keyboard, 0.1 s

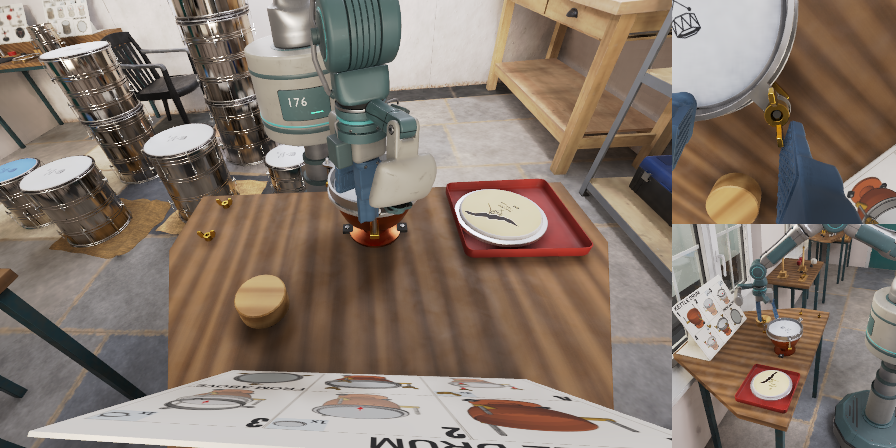R 16 319 383, 0 100 0, 42 0 -91, 65. Base. Camera 476, -7 66 75, 99 10 0

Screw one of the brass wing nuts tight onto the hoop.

> a5 w8
